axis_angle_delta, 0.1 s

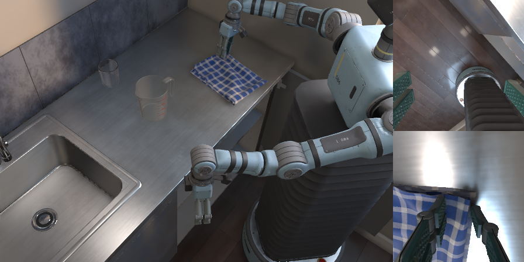R 334 -560 938, 11 8 -99, -75 -64 -14, 36. L 552 212 1014, 0 0 -100, 0 -100 0, 120. Camera 675 782 2090, -11 -61 -78, -99 12 4

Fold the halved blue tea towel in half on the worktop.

right position: -0.9 -0.7 0.3; rotation: -0.44 0.82 -0.37 2.7; gripper: 4.4
